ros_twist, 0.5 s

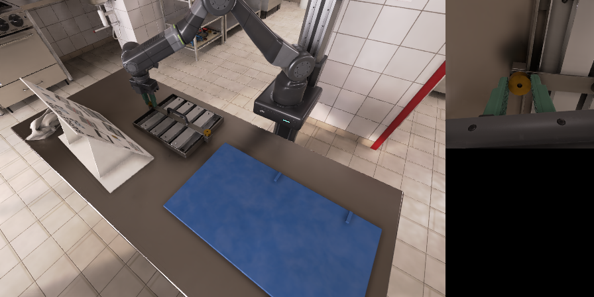R 503 -488 928, 0 0 -100, -18 98 0, 29. Base. Camera 923 223 1510, -51 -37 -78, -57 82 -2

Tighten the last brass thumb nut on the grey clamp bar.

twist: {linear: {x: -0.001, y: 0.000, z: 0.000}, angular: {x: 0.00, y: 0.00, z: 0.00}}
gripper: {position: 0.044}
cmd_vel: {linear: {x: 0.000, y: 0.000}, angular: {z: 0.000}}
